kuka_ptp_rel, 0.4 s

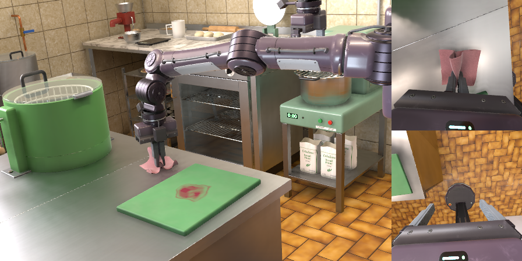R joints 162 4 -124 107 -37 61 -159, 375 31 1152, 0 0 -100, 0 -100 0, 110. L joints 95 22 -130 26 -75 36 74, 647 388 902, 0 0 -100, -41 -91 0, 4. Torso joints 710. Camera -352 1247 1443, 66 -67 -33, -73 -68 -9

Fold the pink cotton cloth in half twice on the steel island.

L: PTP_REL {A1 0.82, A2 -0.39, A3 -0.82, A4 -0.55, A5 -1.00, A6 1.07, A7 -0.72}
L: GRIP(0.0)
